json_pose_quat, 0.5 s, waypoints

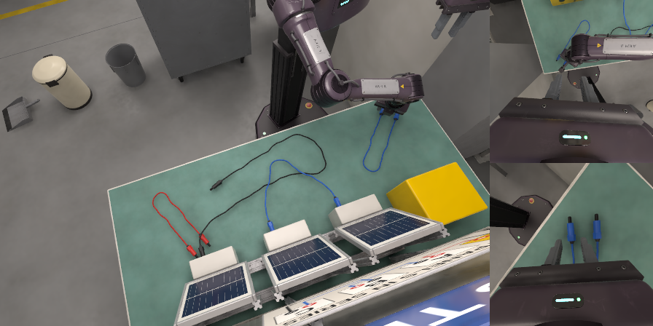R 403 79 50, -17 29 -94, 87 50 0, 36. L 422 48 482, 8 -5 -100, -48 -88 1, 36. Base. Camera 657 -718 1092, -35 17 -92, 56 83 -6
{"right": {"position": [0.403, 0.079, 0.050], "rotation": [0.150, -0.495, -0.852, -0.085], "gripper": 0.036}, "left": {"position": [0.422, 0.048, 0.482], "rotation": [0.015, 0.968, -0.246, 0.047], "gripper": 0.036}, "base": [0.000, 0.000, 0.000]}

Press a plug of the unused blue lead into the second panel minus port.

{"right": {"position": [0.397, 0.089, 0.016], "rotation": [0.150, -0.491, -0.854, -0.085]}, "left": {"position": [0.423, 0.049, 0.482]}}
